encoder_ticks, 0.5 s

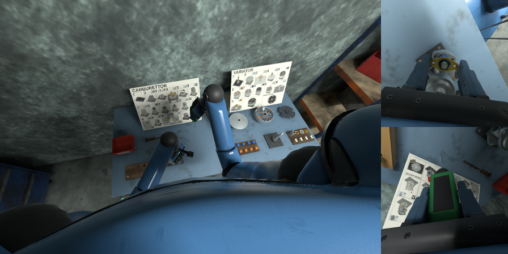R joints -8 7 121 11 -112 -27, 483 -120 288, 24 21 -95, -65 76 0, 46. L joints -35 -5 106 8 -102 83, 324 7 124, -9 -10 -99, -72 69 0, 49. Torso joints 844. Base. Camera 93 -13 930, 45 -9 -89, -20 -98 0
1957,2124,3430,2171,776,1739,46,1648,1990,3250,2136,893,2991,49,844,0,0,2048

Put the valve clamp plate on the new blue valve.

1957,2124,3432,2171,775,1740,32,1582,1984,3250,2046,911,3040,43,845,0,0,2048
